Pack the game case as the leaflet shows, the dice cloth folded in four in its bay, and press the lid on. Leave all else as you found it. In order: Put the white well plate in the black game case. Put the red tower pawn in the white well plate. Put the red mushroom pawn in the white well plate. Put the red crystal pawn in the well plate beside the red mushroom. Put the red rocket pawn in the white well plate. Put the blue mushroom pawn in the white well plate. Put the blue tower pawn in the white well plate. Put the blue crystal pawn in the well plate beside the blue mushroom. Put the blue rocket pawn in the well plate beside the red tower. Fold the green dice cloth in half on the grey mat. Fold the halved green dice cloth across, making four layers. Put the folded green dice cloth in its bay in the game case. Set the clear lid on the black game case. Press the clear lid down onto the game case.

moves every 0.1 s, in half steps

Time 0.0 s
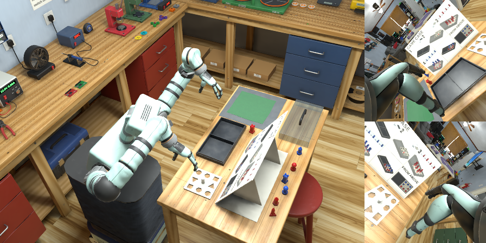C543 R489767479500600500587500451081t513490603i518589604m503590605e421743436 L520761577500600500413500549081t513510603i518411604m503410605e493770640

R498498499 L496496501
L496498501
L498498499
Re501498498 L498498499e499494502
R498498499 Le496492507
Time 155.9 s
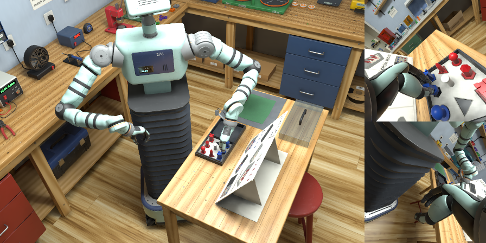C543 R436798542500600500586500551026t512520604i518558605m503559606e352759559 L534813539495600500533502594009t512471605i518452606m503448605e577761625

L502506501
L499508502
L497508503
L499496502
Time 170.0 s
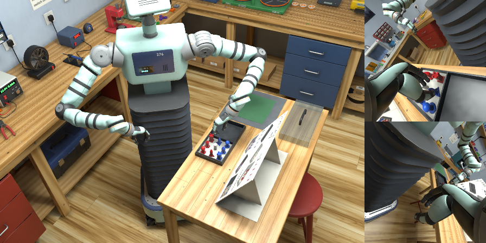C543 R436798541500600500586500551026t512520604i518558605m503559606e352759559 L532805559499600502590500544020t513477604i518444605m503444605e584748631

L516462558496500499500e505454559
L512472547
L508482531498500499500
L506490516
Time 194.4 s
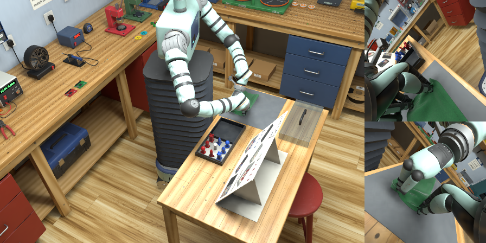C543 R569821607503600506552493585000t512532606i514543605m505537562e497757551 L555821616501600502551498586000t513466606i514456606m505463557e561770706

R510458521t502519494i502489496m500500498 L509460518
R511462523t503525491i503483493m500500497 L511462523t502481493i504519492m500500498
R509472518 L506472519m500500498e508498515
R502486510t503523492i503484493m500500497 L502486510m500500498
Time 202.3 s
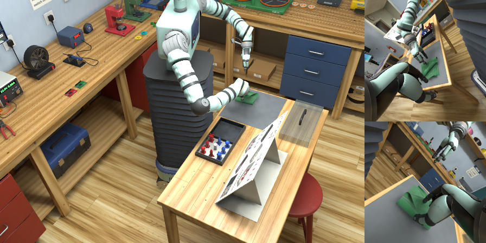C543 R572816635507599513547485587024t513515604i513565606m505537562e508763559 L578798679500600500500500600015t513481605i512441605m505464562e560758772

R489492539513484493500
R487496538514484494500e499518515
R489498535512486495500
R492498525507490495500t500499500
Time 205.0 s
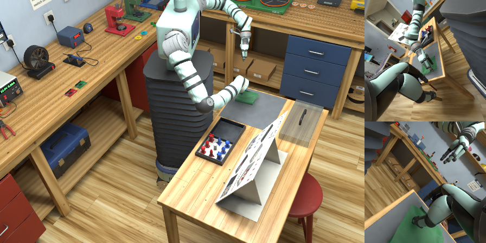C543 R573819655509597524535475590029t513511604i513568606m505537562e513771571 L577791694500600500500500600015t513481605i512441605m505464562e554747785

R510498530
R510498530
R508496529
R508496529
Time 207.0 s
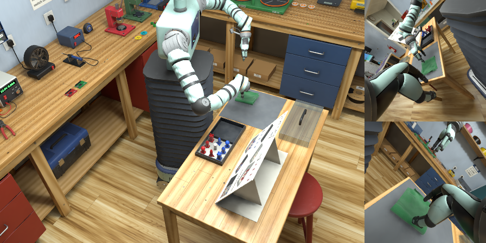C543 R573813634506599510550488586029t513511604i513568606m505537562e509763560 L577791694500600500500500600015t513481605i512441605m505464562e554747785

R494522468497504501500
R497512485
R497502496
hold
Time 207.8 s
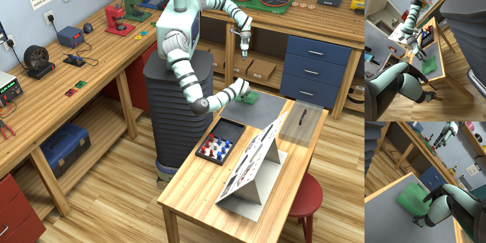C543 R573816632506599510550489586024t513514604i513564606m505537562e507763559 L577791694500600500500500600015t513481605i512441605m505464562e554747785

R502502505500496500500t500504500i500494500
R500502504500496500500t500504500i500496500
R501502503t500504500
R501500503500498500500t500504500
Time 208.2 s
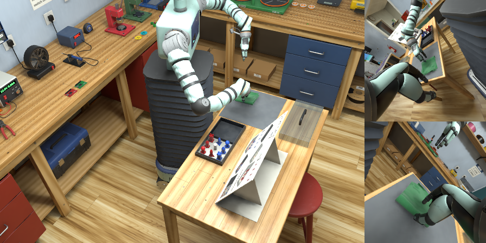C543 R574817633505599510548489587017t513518604i513559606m505537562e508763560 L577791694500600500500500600015t513481605i512441605m505464562e554747785

Ri500495499
Rt500501500i500499500
hold
R498500499
R497510501
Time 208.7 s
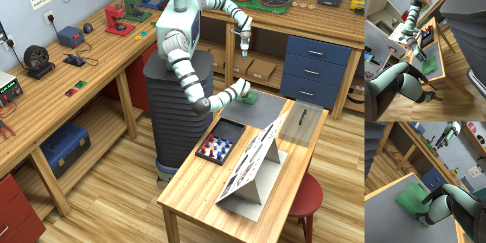C543 R574818633505599510547489587015t513520604i513558606m505537562e509763560 L577791694500600500500500600015t513481605i512441605m505464562e554747785

R497520501
R498522499
R498518499
R497508501
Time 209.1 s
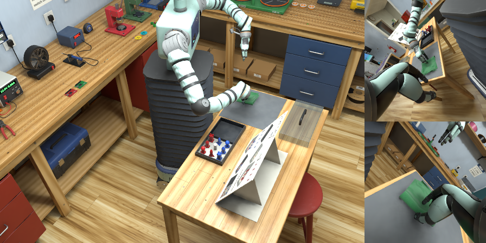C543 R574822633505599510547489587015t513519604i513558606m505537562e508765562 L577791694500600500500500600015t513481605i512441605m505464562e554747785

R497502501
hold
hold
R501502503t500504501i500494500
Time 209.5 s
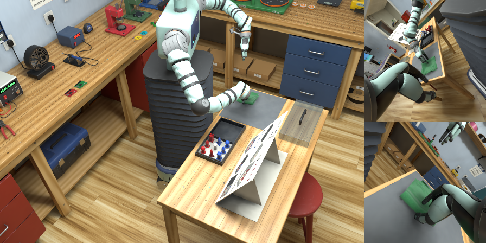C543 R574822633505599509547489587015t513520604i513558606m505537562e508765562 L577791694500600500500500600015t513481605i512441605m505464562e555747785

R502502505t500504500
R502504505i500494500
R501504507t499508499i500493499
R503504508i500494500
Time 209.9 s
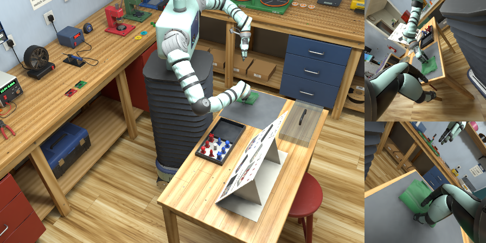C543 R574822634505599509548490587013t513517605i513550605m505537562e509765562 L577791694500600500500500600015t513481605i512441605m505464562e555747785

R503504508i501494500
R503506508i501495500
R503506508t500510499i501494499
R504506511t500511499i501494499
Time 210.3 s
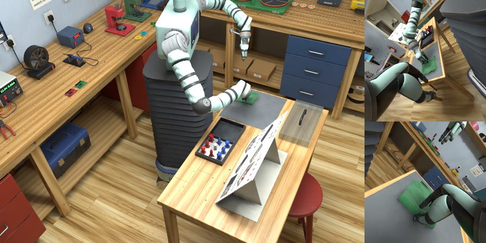C543 R574822635505600509548490587012t513516606i514543605m505537562e510765563 L577791694500600500500500600015t513481605i512441605m505464562e555747785

R504504511t500512499
Rt500514499i500496499
R502502505t500515499i500497499
Rt500515498
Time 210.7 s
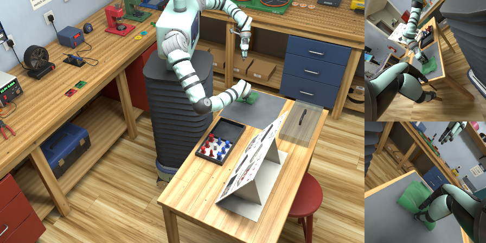C543 R575822636505599509547490587003t512522606i515539604m505537562e511766563 L577791694500600500500500600015t513481605i512441605m505464562e555747785

Rt500514498
Rt500512499
hold
Rt500511499
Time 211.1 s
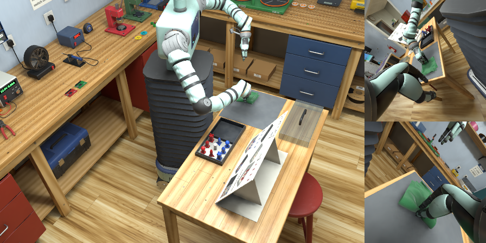C543 R575822636505599509547489587000t512527607i514540605m505537562e510766564 L577791694500600500500500600015t513481605i512441605m505464562e555747785

Rt500514498
Rt501514497i501496499
R498490499t502518494i502489496m500500498
R496472495t502524492i503482492m500500497
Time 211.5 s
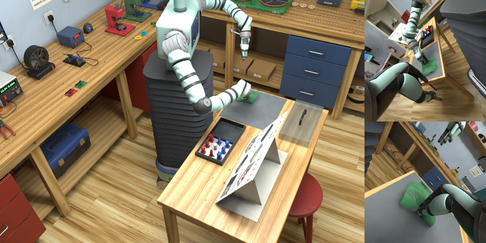C543 R575822636505599509547489587000t512530606i515542605m505537562e510766563 L577791694500600500500500600015t513481605i512441605m505464562e555747785

R494460495
R491462491m500500497
R493474492m500500497
R496488495
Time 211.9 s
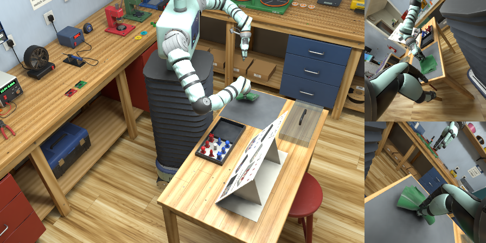C543 R574814634505599510547489587000t512530606i515541605m505537558e510762560 L577791694500600500500500600015t513481605i512441605m505464562e554747785

Rm500500497
hold
Rt503522492m500500498
R491492487i503483492m500500498
R482488464503502499500
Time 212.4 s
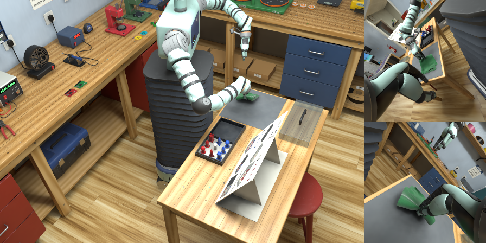C543 R573814633505599510547489587000t512530606i515541605m505537555e509761559 L577791694499600500500500600015t513481605i512441605m505464562e554747785

R472484445504502497500m500501498
R465480433505502496500
R465480428506504496500
R465482428505504498500e439464466
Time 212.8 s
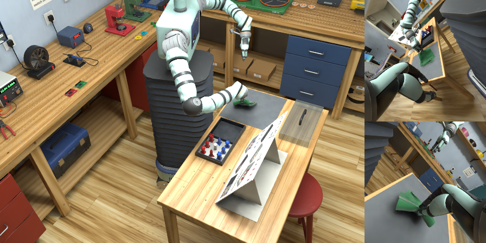C543 R567810619508599513549484586000t511530606i514541605m505538553e497754550 L577791694500600500500500600015t513481605i512441605m505464562e554747785

R465480428505502498500e438464473
R465480428505502498500
R462484429504502497500
R459490430500502500500
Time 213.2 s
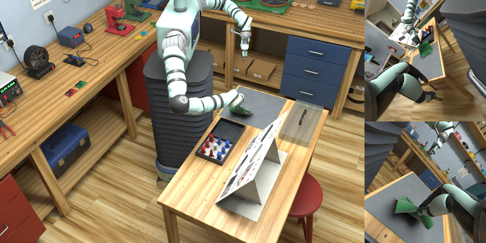C543 R560806602510598517550480584000t511530606i514541605m505538553e484745544 L577791694500600500500500600015t513481605i512441605m505464562e554747785

R458492432
R457496431495500504500
R456498433493500505500
R455498434493500505500
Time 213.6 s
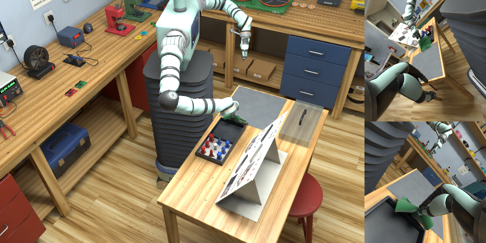C543 R551806586508599514551484584000t511530606i514541605m505538553e473736542 L577791694500600500500500600015t513481605i512441605m505464562e554747785

R455502434493500505500
R457510435493500505500
R463528445490500506500
R472546459487500507500
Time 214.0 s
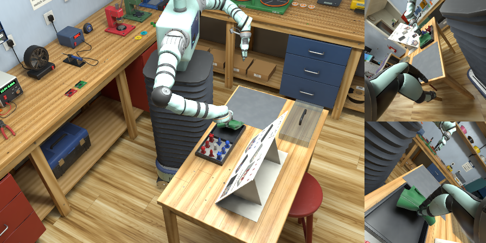C543 R542809572505600508552491585000t511530606i514541605m505538553e467732542 L577791694500600500500500600015t513481605i512441605m505464562e554747785

R481548472487500507500
R488538483489500508500
R493522492493500505500
R496506498
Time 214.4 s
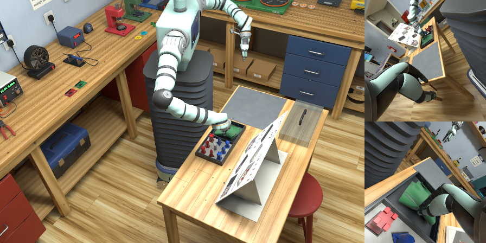C543 R539818567500600501552499585000t511530606i514541605m505538553e468735542 L577791694500600500500500600015t513481605i512441605m505464562e555747785

hold
hold
hold
hold
hold
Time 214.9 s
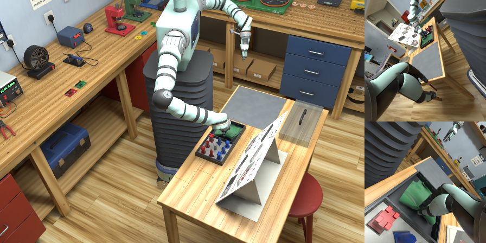C543 R539819567500600500552500585000t511530606i514541605m505538553e468736542 L577791694500600500500500600015t513481605i512441605m505464562e554747785

R501496503
hold
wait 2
Rt503519494i503487494m500500501
Rt502509496i501498498m500499504
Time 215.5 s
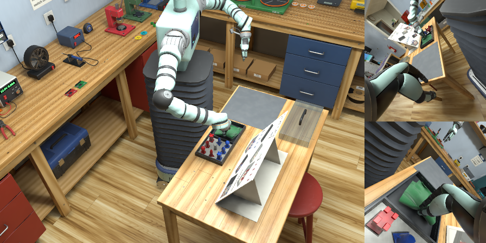C543 R539818567500600500552500585000t511530606i514541605m505538553e468736542 L577791694500600500500500600015t513481605i512441605m505464562e554747785

Rt501498498i499509500m500500505
Rt501494498i498511500m500499507
Rt501493499i498512500m500500506
Ri499507501
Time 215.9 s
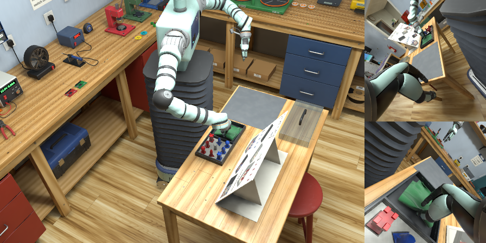C543 R539818567500600500552500585007t512526604i513553605m505537561e468736542 L577791694500600500500500600015t513481605i512441605m505464562e554747785

Rt501498500i500502500
hold
Ri500499500
hold
R498480504
R498454504e500458491
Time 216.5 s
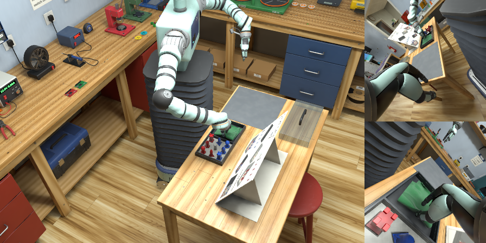C543 R539817567500600500552500585008t513525604i513554605m505537562e468734542 L577791694500600500500500600015t513481605i512441605m505464562e554747785

R503434508
R509424518
R510430521
R509444518
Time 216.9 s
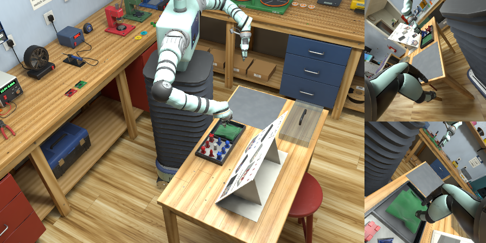C543 R541802570500600500552500585008t513525604i513554605m505537562e469722540 L577791694500600500500500600015t513481605i512441605m505464562e555747785

R505466512
R502486505
hold
hold
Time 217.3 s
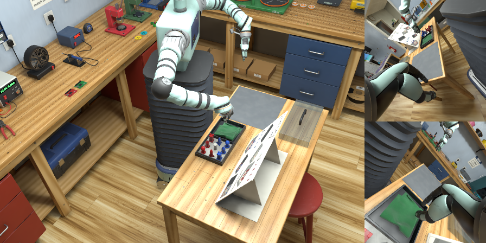C543 R542798571500600500552500585008t513525604i513554605m505537562e469719540 L577791694500600500500500600015t513481605i512441605m505464562e555747785

R488508514499500506500
R479522528497498514500
R474532534497498519500
R472536537498500521500
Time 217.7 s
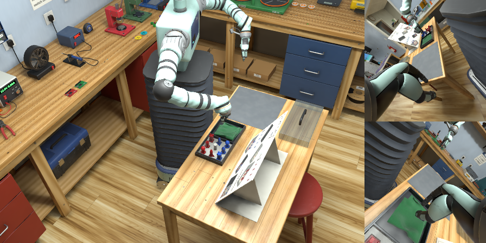C543 R538803576491600499551506586008t513525604i513554605m505537562e471723540 L577791694500600500500500600015t513481605i512441605m505464562e555747785

R472540537498500521500
R476540530498498517500
R484536519
R491528509499500502500
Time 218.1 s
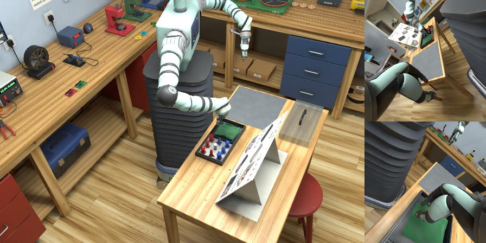C543 R532812582479598497549513586008t513525604i513554605m505537562e473730541 L577791694500600500500500600015t513481605i512441605m505464562e555747785

R495514504
R499502502
hold
hold
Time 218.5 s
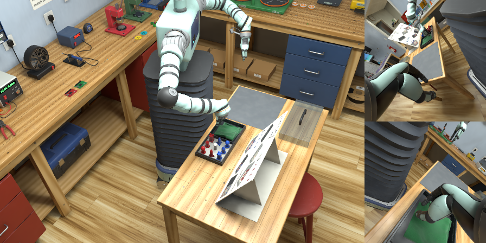C543 R532815582478598497549514586008t513525604i513554605m505537562e474732541 L577791694500600500500500600015t513481605i512441605m505464562e555747785

R497512501
R496524503
R496522503
R497518501
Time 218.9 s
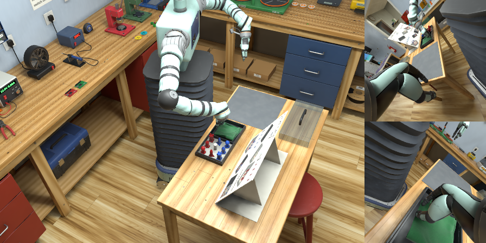C543 R532820582478598497549513586008t513525604i513554605m505537562e474736541 L577791694500600500500500600015t513481605i512441605m505464562e555747785

R499512502
R499508502500500500500
hold
hold
hold
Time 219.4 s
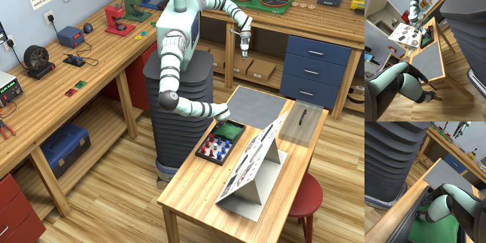C543 R532821583478598497549513586007t513525604i513553605m505537562e474738542 L577791694500600500500500600015t513481605i512441605m505464562e555747785

hold
R498500499i500501500
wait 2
R497500501t499500500
Ri499502500
Ri499502501
Rt500503500i500498500
R498502499t501508498i501493498m500500498
Rt501513496i502489496m500500497
Rt501508498i501494498
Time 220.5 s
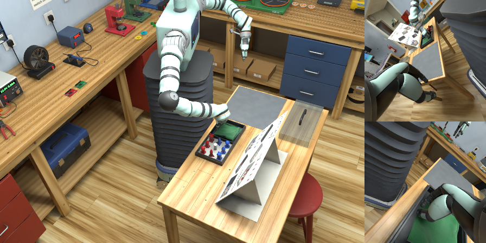C543 R532822583478598497549513586000t513531603i514546603m506537560e474738542 L577791694500600500500500600015t513481605i512441605m505464562e555747785

Rt500501500i500500501m500500497
Rt500497501i499504502
Rm500500497
Rt499497501m500500499
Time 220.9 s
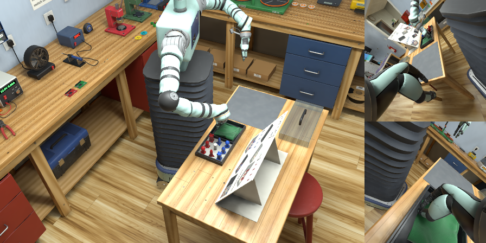C543 R532822582478598497549513586000t513532603i514546604m506537557e474738542 L577791694500600500500500600015t513481605i512441605m505464562e555747785

R501498503i499504501
R504498505t499498501m500500502
R506498505t500498501
R506498505m500499503
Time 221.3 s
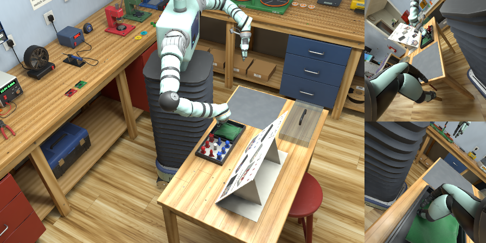C543 R533822583478598497549514586000t512529604i514547604m506537558e475739542 L577791694500600500500500600015t513481605i512441605m505464562e555747785

R505498507
R505498507
R508498506
R508498506i499503501m500500501
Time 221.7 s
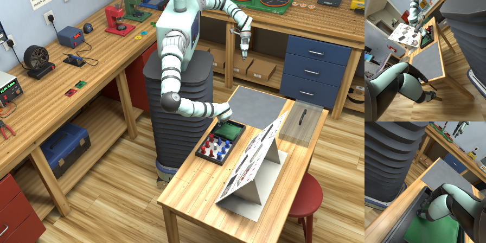C543 R535822584478598497549514586001t513529604i514547604m506536560e476740542 L577791694500600500500500600015t513481605i512441605m505464562e555747785

R506498505
R506498505
R504496506
R501490503
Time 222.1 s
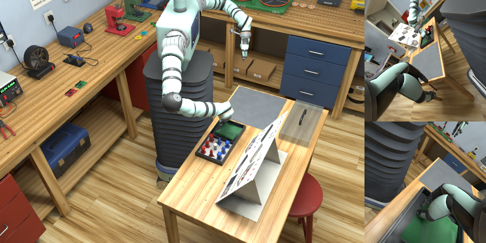C543 R536822585478598497549514586001t513528604i513548604m506536561e478741543 L577791694500600500500500600015t513481605i512441605m505464562e555747785

R500478500
R499462497
R497440485t500497500i500504500m500500502
R497418467
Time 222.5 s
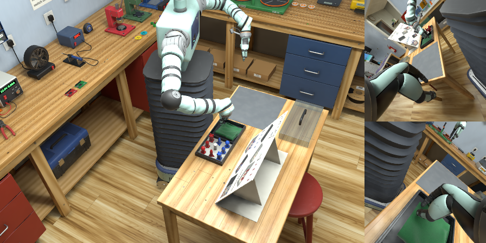C543 R537814584479598497549514586003t513528604i513551605m506536561e477734541 L577791694500600500500500600015t513481605i512441605m505464562e555747785

R498426468t500497500
R498464486
R499490497
hold
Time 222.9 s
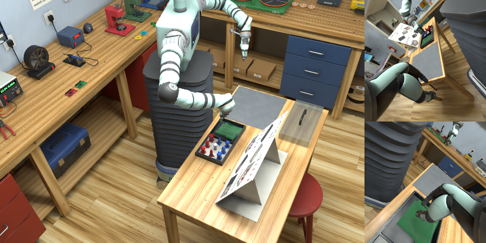C543 R537804579478598497549514586007t513525604i513554605m506536563e475726540 L577791694500600500500500600015t513481605i512441605m505464562e555747785

hold
B501505501
B503517503
B506530505
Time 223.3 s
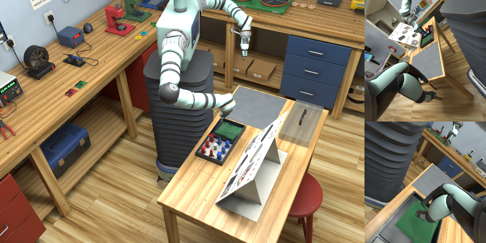C543 R537805580479598498549513586007t513525604i513554605m506536563e477726543 L578790694500600500500500600015t513481605i512441605m505464562e555747789

B507537506
B506534505
B504521503
L492494489501500498500
